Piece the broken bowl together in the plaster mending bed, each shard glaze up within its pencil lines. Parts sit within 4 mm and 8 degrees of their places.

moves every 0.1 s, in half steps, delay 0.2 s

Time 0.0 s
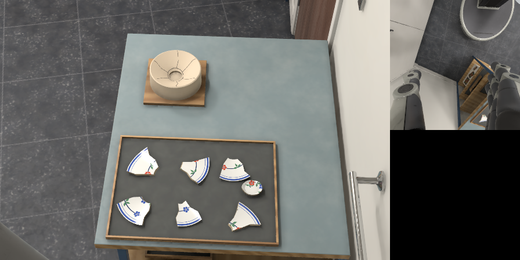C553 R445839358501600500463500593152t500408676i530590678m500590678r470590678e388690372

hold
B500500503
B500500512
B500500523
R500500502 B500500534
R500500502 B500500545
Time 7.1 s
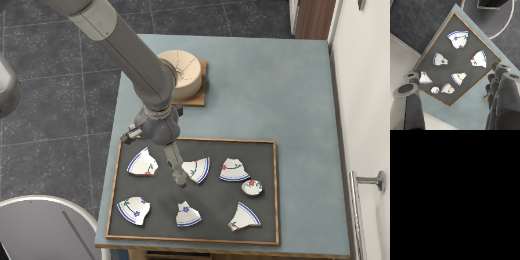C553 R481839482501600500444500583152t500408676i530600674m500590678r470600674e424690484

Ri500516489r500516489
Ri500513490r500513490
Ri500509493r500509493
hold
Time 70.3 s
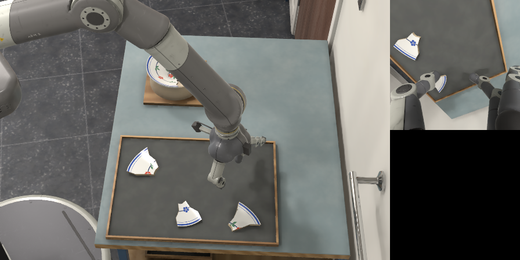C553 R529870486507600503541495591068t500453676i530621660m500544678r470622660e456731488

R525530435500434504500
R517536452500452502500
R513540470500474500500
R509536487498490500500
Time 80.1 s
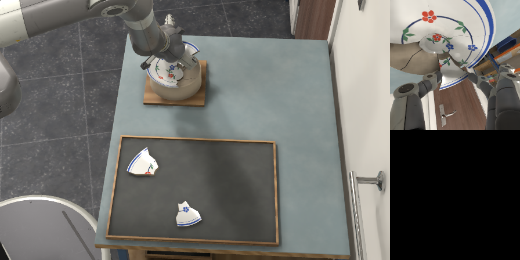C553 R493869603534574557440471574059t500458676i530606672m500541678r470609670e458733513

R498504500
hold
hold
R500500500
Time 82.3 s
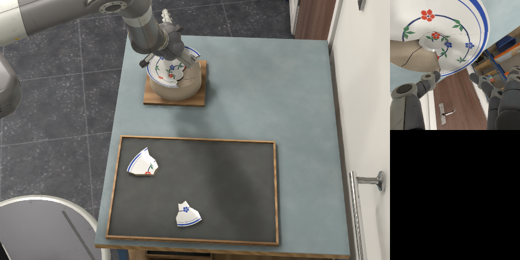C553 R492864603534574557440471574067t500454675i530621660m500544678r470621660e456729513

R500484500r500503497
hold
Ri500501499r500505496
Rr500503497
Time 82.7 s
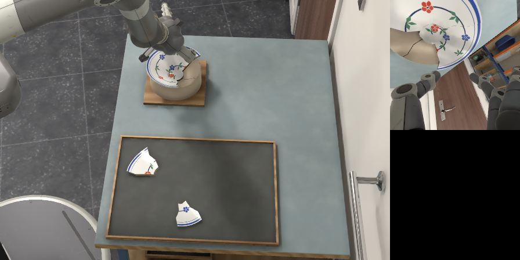C553 R492860603534574557440471574067t500454675i530625657m500544678r470620661e454725512

hold
R497498494498498500500t500494501m500506500r500505496
R494498485496494500500r500503497
R490498461490484505500t500494500
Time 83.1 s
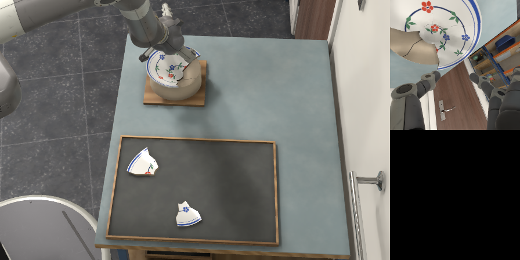C553 R492860602534575557439471574069t500453676i530625657m500545678r470620662e454725512

R482500431481470510500r500505496
R480500408473458511500r500503497
R477498398467448512500
R473496396463446510500r500505496e486476459
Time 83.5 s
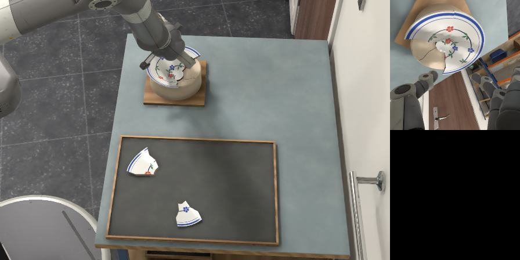C553 R487860586515585550423478560079t500447676i530625657m500550678r470620661e453721502

R470496395460444506500r500503497e481468490
R469500397462444502500
R471506397466446500500r500505496
R471514397472446499500r500503497
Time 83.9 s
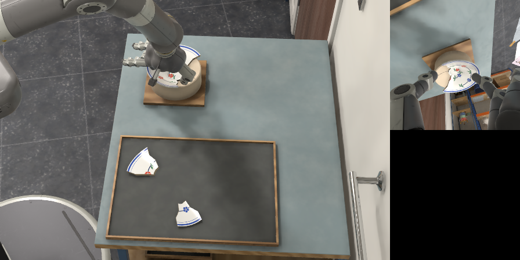C553 R479861562496596527404489527079t500447676i530625657m500550678r470619662e449715497

R469522397480446498500
R466528395484446498500r500505496
R466530393485448496500r500505496
R468532391487448495500
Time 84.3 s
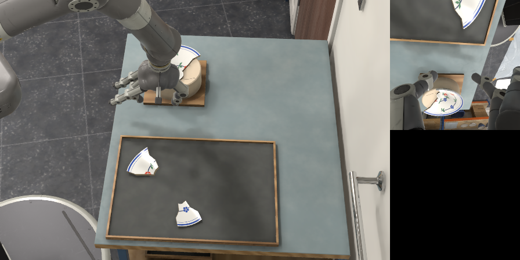C553 R473865542491599512401492492079t500447676i530625657m500550678r470619662e447713493

R468530393489448495500r500504497
R471532403491454495500
R475538420491464495500
R482542446494476497500
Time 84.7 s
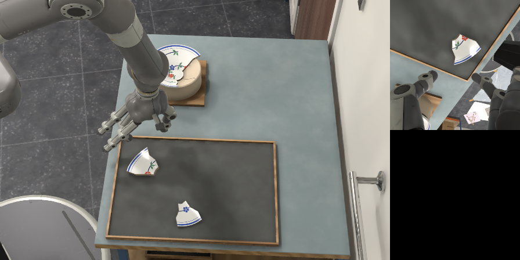C553 R465873515494600501412495453079t500447676i530625657m500550678r470624658e446712488

R491542471496488498500
R496534486498496500500
R500520496
hold
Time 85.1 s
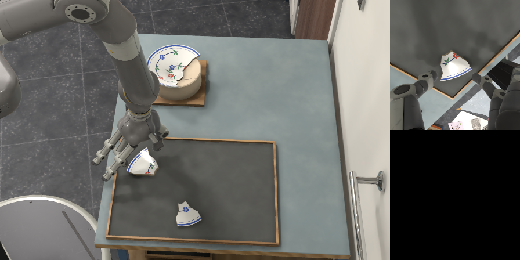C553 R463882509494600498417494445079t500447676i530625657m500550678r470624658e449717490

R500502500
hold
hold
hold
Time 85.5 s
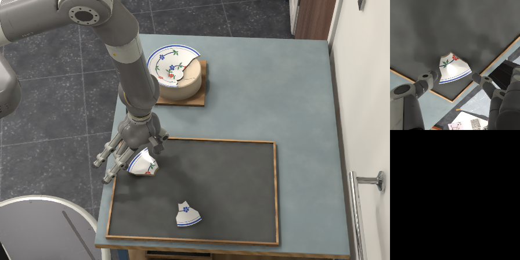C553 R463882509495600498416494445079t500447676i530625657m500550678r470624658e450718491

hold
R500502500
R500504500
R500508498500500498500
R500508498
R500508500
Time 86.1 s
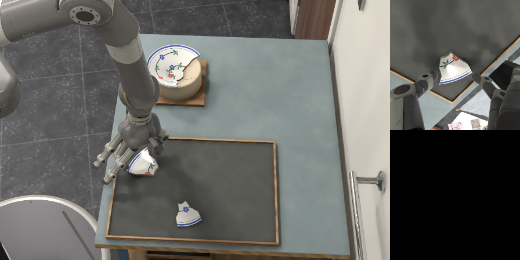C553 R463883509495600498416495445079t500447676i530625657m500550678r470624658e450719492

R502508500
R500508500
R500508500
R498506500
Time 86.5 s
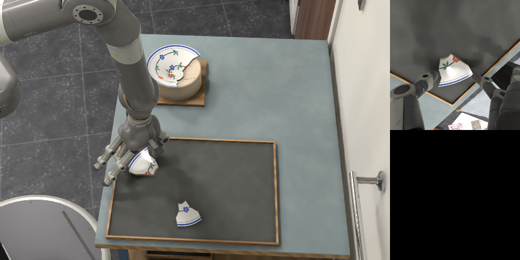C553 R464885509495600498416495445079t500447676i530625657m500550678r470624658e451720494

R498506500
R500506500
R500506500
R500504500
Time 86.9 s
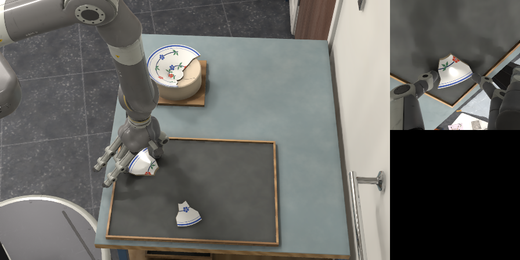C553 R463887509495600498416495445080t500447676i530625657m500550678r470624658e452721494

R500500500
hold
hold
hold
hold
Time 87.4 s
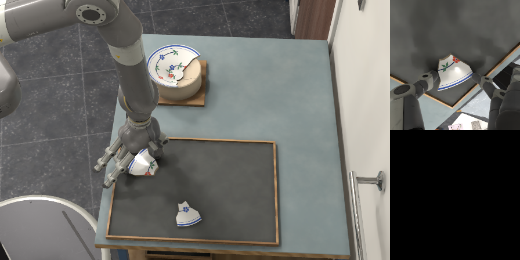C553 R463887509495600498416495445079t500447676i530625657m500550678r470624658e452721495

hold
Rt500501500m500499500
Rt500505500m500495500
hold
Rt500505500m500495500
Rt500505500m500495500
Rt500501500m500499500
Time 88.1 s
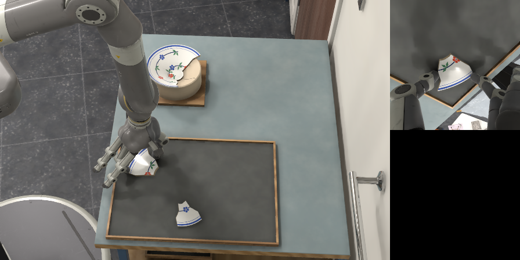C553 R463887509495600498416495445072t500451676i530625657m500547678r470624658e452721495

Rt500504500i500498502m500493499r500499500
Rt500508499i500494505m500487498r500496504
Rt500510499i500493506m500483497r500492506
Ri500493506r500492506
Rt500511499i500492506m500483497r500492506
Ri500492506r500492505
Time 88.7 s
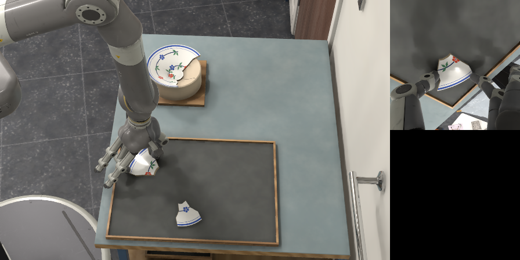C553 R463887509495600498416495445071t500452676i530619662m500546678r470615665e452721495

Ri500492506r500492505
Ri500492505r500492505
Rr500492505
R500498500
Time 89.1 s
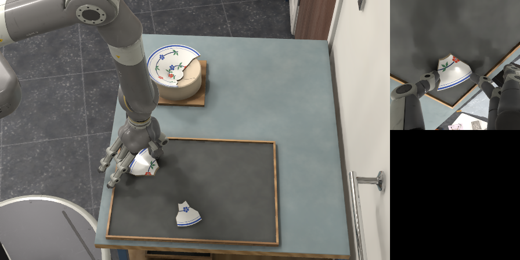C553 R463887509495600498416495445070t500452676i530609669m500546678r470606671e452721495

R500496500i500496502
R500492500i500494503
R500486500
R500482500i500495502r500499500
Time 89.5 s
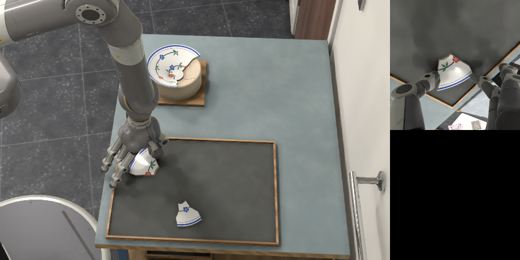C553 R463886509495600498416495445070t500452676i530604672m500546678r470600674e452721494

R500482500i500496502
R500484502i500496502r500499500
R500488502i500497501r500497501
R500494500
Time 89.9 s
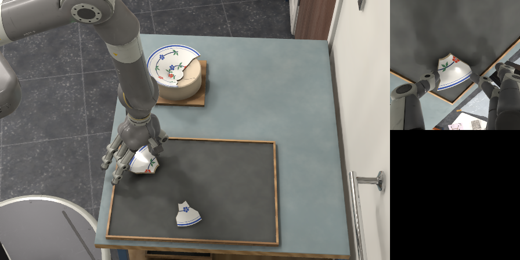C553 R463882509495600498416495445070t500452676i530597675m500546678r470599675e450717492

R500498498r500496501
hold
hold
R500498502
